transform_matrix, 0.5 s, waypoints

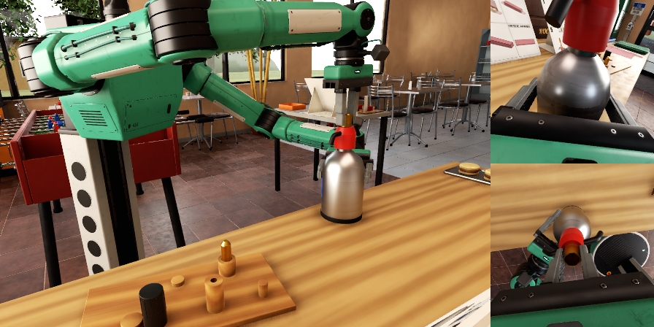R 699 0 244, 0 1 -100, -57 -82 0, 25. L 700 -2 107, 1 -99 -14, -100 -1 0, 99. Camera 781 -760 370, -39 87 -29, 92 40 -4
right matrix: 0.821 -0.572 -0.002 0.699 -0.572 -0.821 0.007 0.000 -0.006 -0.005 -1.000 0.244; gripper: 0.025
left matrix: 0.003 -1.000 0.006 0.700 -0.143 -0.006 -0.990 -0.002 0.990 0.002 -0.143 0.107; gripper: 0.099

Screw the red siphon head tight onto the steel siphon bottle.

right matrix: -0.255 -0.967 0.002 0.699 -0.967 0.255 0.008 0.001 -0.008 0.000 -1.000 0.244; gripper: 0.000
left matrix: 0.006 -1.000 0.006 0.700 -0.145 -0.006 -0.989 -0.001 0.989 0.005 -0.145 0.106; gripper: 0.089
